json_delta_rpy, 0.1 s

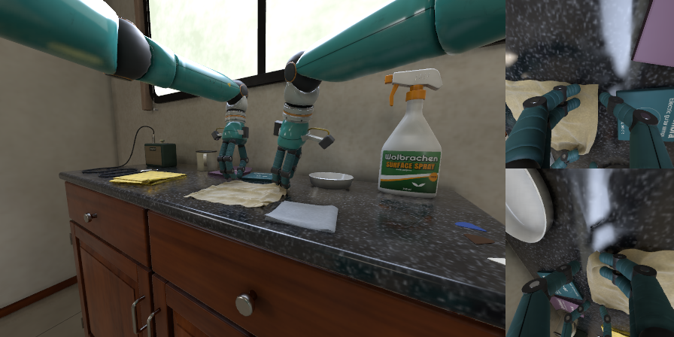R 615 241 853, 31 26 -91, -95 1 -32, 28, tips 0 -23 146, 12 22 147, -12 22 146. L 615 403 847, -12 -7 -99, 99 4 -13, 27, tips 0 23 146, 12 -21 146, -12 -21 147. Head 33 8. Camera 170 51 941, 83 54 -14, 55 -84 0

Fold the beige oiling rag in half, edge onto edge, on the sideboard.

{"right": {"position": {"x": -0.6, "y": 0.5, "z": 10.2}, "grip": 0.26}, "left": {"position": {"x": 0.1, "y": -0.6, "z": 10.4}, "rotation": {"roll": 0.4, "pitch": -1.6, "yaw": 0.1}, "grip": 0.26}}
